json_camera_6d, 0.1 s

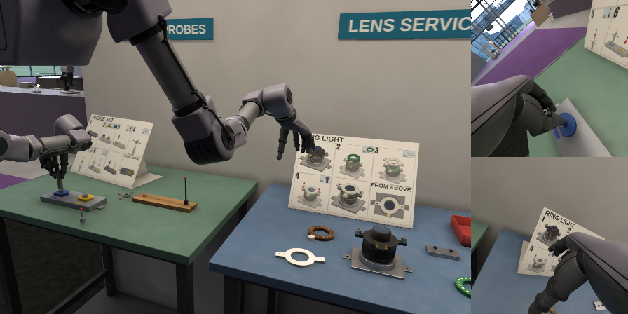R 184 -15 1072, -2 94 35, 71 -23 66, 96, tips 15 -12 123, 26 105 124, 5 106 125, -16 106 122, -40 102 103. L -671 67 1223, -2 96 27, 90 14 -40, 10, tips 15 -33 125, 21 -58 126, 5 -59 126, -11 -40 61, -27 -38 56. Base. Camera 1399, 2 -96 -28
{"right": {"position": [0.184, -0.015, 1.072], "rotation": [-0.701, -0.260, 0.664, 0.713, -0.230, 0.662], "gripper": 0.096, "thumb": [0.015, -0.012, 0.123], "index": [0.026, 0.105, 0.124], "middle": [0.005, 0.106, 0.125], "ring": [-0.016, 0.106, 0.122], "little": [-0.040, 0.102, 0.103]}, "left": {"position": [-0.671, 0.067, 1.223], "rotation": [0.426, -0.238, 0.873, 0.905, 0.137, -0.404], "gripper": 0.010, "thumb": [0.015, -0.033, 0.125], "index": [0.021, -0.058, 0.126], "middle": [0.005, -0.059, 0.126], "ring": [-0.011, -0.040, 0.061], "little": [-0.027, -0.038, 0.056]}, "base": [0.000, 0.000, 0.000]}

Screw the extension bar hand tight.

{"right": {"position": [0.183, -0.015, 1.072], "rotation": [-0.701, -0.261, 0.664, 0.713, -0.230, 0.662], "gripper": 0.096, "thumb": [0.015, -0.012, 0.123], "index": [0.026, 0.105, 0.124], "middle": [0.005, 0.106, 0.125], "ring": [-0.016, 0.106, 0.122], "little": [-0.040, 0.102, 0.103]}, "left": {"position": [-0.671, 0.067, 1.222], "rotation": [0.691, -0.183, 0.700, 0.723, 0.207, -0.659], "gripper": 0.000, "thumb": [0.016, -0.047, 0.120], "index": [0.021, -0.052, 0.124], "middle": [0.005, -0.051, 0.123], "ring": [-0.011, -0.040, 0.059], "little": [-0.027, -0.038, 0.054]}, "base": [0.000, 0.000, 0.000]}
